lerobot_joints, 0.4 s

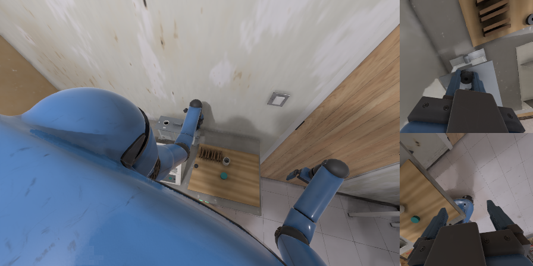R joints 4 20 92 0 -112 -4, 547 -251 216, 0 0 -100, 0 -100 0, 94. L joints 25 25 73 0 -97 -121, 541 429 153, 1 1 -100, -99 11 -1, 28. Torso joints 841. Base. Head 38 55. Camera 87 44 936, 45 35 -82, 62 -79 0
{"right_j1.pos": 4.3, "right_j2.pos": 20.1, "right_j3.pos": 91.5, "right_j4.pos": 0.0, "right_j5.pos": -111.6, "right_j6.pos": -4.3, "right_grip.pos": 100, "left_j1.pos": 24.7, "left_j2.pos": 24.9, "left_j3.pos": 72.7, "left_j4.pos": -0.2, "left_j5.pos": -97.0, "left_j6.pos": -121.1, "left_grip.pos": 30, "t1.pos": 840.5, "forward.pos": 0.0, "left.pos": 0.0, "turn_left.pos": 0.0, "pan.pos": 38.0, "tilt.pos": 55.0}

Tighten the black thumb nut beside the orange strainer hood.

{"right_j1.pos": 4.4, "right_j2.pos": 20.1, "right_j3.pos": 91.6, "right_j4.pos": 0.0, "right_j5.pos": -111.7, "right_j6.pos": -4.4, "right_grip.pos": 100, "left_j1.pos": 24.8, "left_j2.pos": 24.9, "left_j3.pos": 72.7, "left_j4.pos": 0.2, "left_j5.pos": -97.2, "left_j6.pos": -150.0, "left_grip.pos": 25, "t1.pos": 840.5, "forward.pos": 0.0, "left.pos": 0.0, "turn_left.pos": 0.0, "pan.pos": 38.0, "tilt.pos": 55.0}
